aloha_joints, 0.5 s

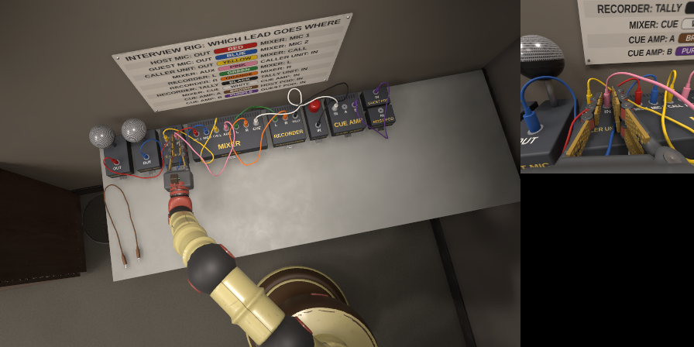R joints -53 52 30 73 -136 67 -17, 674 557 72, 97 22 -8, 22 -97 0, 21. Torso joints 196. Base. Camera 327 219 1294, 21 3 -98, 11 -99 -1
[-0.923, 0.904, 0.525, 1.276, -2.371, 1.170, -0.298, 0.16, 0.196, 0.000, 0.000, 0.000]

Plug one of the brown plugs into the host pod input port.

[-1.040, 0.680, 0.503, 1.486, -2.047, 1.065, -0.520, 0.18, 0.196, 0.000, 0.000, 0.000]
